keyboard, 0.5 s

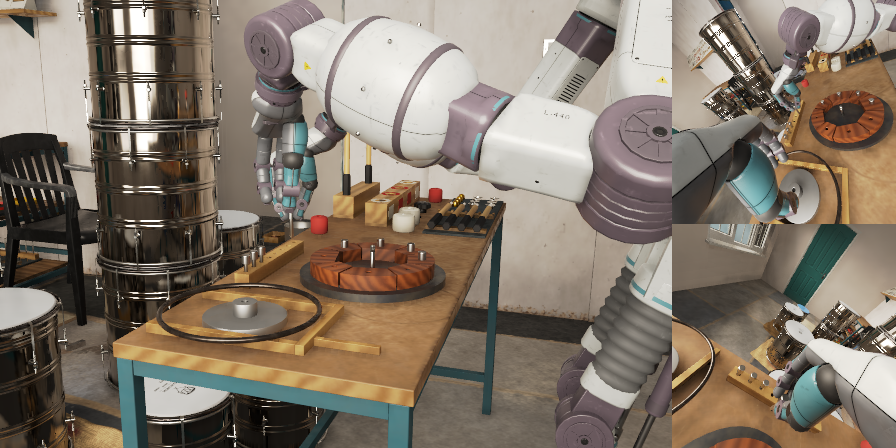R -86 258 1267, -1 100 0, -94 -1 33, 4, tips 22 44 153, 34 67 154, 9 70 155. L -80 175 972, 0 100 0, 33 0 -94, 50, tips 21 -23 153, 29 -93 154, 6 -93 154. Camera 390, 0 22 98, 100 -1 0

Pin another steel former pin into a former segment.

R> d68 r5 s32 x4
